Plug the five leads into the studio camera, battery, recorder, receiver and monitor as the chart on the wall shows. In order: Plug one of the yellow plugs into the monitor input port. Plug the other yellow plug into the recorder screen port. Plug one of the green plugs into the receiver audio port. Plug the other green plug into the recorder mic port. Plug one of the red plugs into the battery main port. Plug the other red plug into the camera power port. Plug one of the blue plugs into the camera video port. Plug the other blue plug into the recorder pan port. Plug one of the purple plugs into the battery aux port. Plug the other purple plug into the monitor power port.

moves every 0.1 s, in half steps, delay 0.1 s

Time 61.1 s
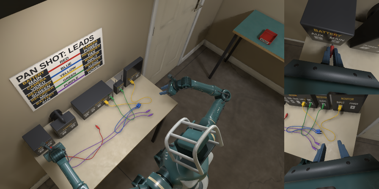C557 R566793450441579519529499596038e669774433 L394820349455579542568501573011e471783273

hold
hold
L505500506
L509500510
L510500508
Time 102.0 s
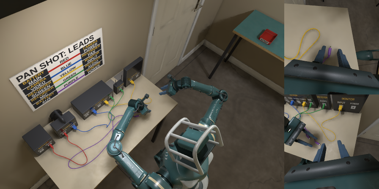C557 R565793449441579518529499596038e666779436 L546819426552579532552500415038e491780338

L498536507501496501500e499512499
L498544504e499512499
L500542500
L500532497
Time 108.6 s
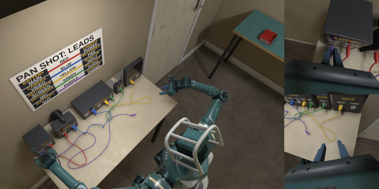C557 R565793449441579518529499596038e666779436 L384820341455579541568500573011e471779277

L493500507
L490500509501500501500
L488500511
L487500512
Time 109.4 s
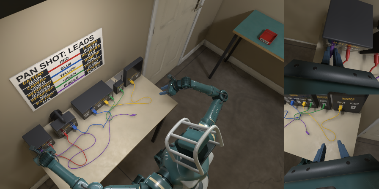C557 R566793449441579518529499596038e666779436 L382820343456580541568500573011e471780283

L501500499
hold
L501498499
hold
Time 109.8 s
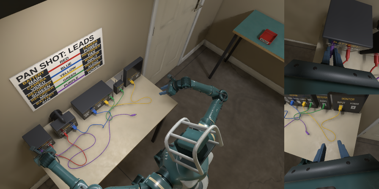C557 R565793449441579518529499596038e666779435 L382820343455579542568501573011e471780280

hold
L501498499500500500516
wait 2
L500500500
L506490495
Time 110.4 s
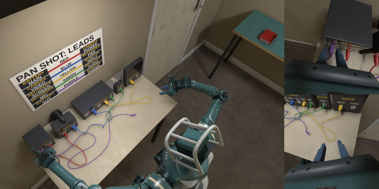C557 R565793449441579518529499596038e666779436 L383820342454579542568501573027e471779280

L519470482e504480463
L540448469500502500500e513468434
L566434459500506500500e521470410
L590444480500518500511e524484413
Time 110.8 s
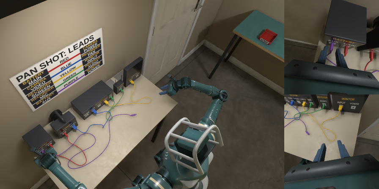C557 R565793449441579518529499596038e666779435 L387814339454579542568501573027e472776272

L608470520500534500500e518500437
L616492556499548499500
L614500569499552499500
L611504574499554499500
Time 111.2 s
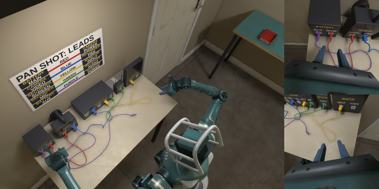C557 R565793449441579518529499596038e666779436 L408806341464578551583501556038e476774258

L611506577500554497500
L611504580501554499500
L607504578500552500500e490496531
L604504578500552500500e488492541
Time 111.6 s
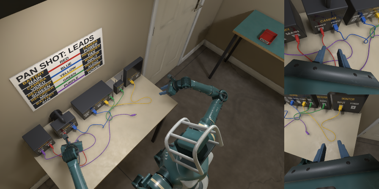C557 R565793449441579518529499596038e666779436 L432807357486579560598501521038e475776260

L604504575500552500500e488494546
L606504571500552497500e488496555
L609506571500552497500
L610506573500552500500
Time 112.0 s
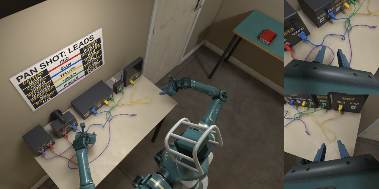C557 R565793449441579518529499596038e666779436 L454808373510579561599501483038e473774270

L610504573500552500500
L609504571500552500500
L609502571500552500500
L607502570500550500500
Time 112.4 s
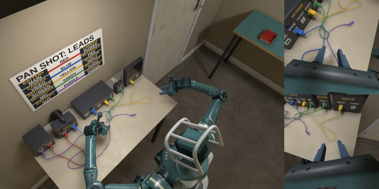C557 R565793449441579518529499596038e666779436 L477809388532579552585501447038e471775287

L607504570501550499500e518498606
L609510571501550499500
L609514571500550500500
L598522565500544500500
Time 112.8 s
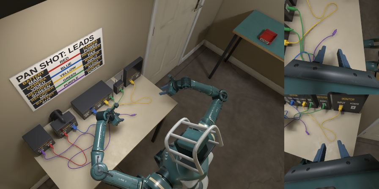C557 R565793449441579519529499596038e666779436 L500810403549579537559501419038e475775309

L576532553500534500500
L551534538500524500500
L532528523500516500500
L518518514501510501500
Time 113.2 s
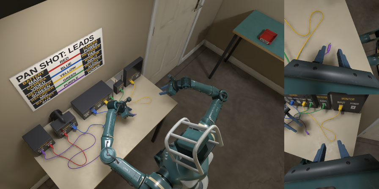C557 R565793449441579518529499596038e666779436 L517816415558579521535500406038e484779329

L510512508
L504506504501502499500
hold
L500500500500500500500
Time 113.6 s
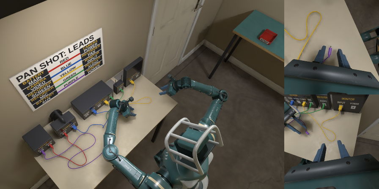C557 R565793449441579518529499596038e666779436 L520819417558579519530501405038e486781332

hold
hold
L500518503500498500488
L501536504
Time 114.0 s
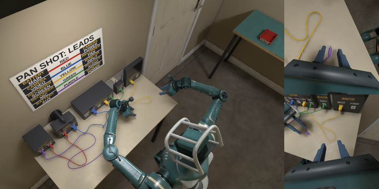C557 R565793449441579518529499596038e666779436 L520819417558579519530501405038e486781332

L500546503500498500500
L501542501
L500532500
L499518499500500500474
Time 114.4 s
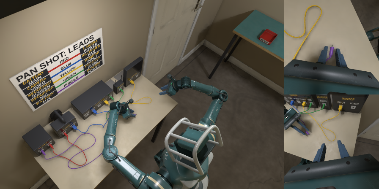C557 R565793449441579518529499596038e666779436 L520827418558579520531501405026e486785332

L497506500
hold
hold
hold
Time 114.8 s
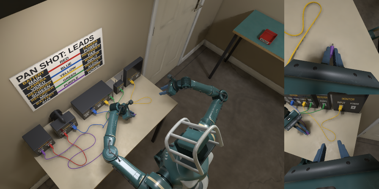C557 R565793449441579518529499596038e666779436 L520829417558579520531501405011e486786332

hold
L500500500
L499480501500498500500
L494456503500492500500
L484438504500470500500
L473440506500446500500e471452453
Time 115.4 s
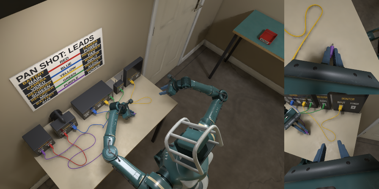C557 R565793449441579518529499596038e666779436 L519825418558579521534501406011e485784332

L463456507500432500500e469450439
L460476507500426500500
L460486507500426500500
L460486507501424499500
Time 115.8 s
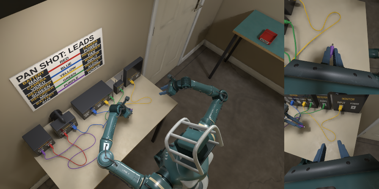C557 R565793449441579518529499596038e666779436 L512816419542579545572501431011e480774321

L461486508501424499500
L461488508500424500500
L461488508499424499500
L461488508499424499500
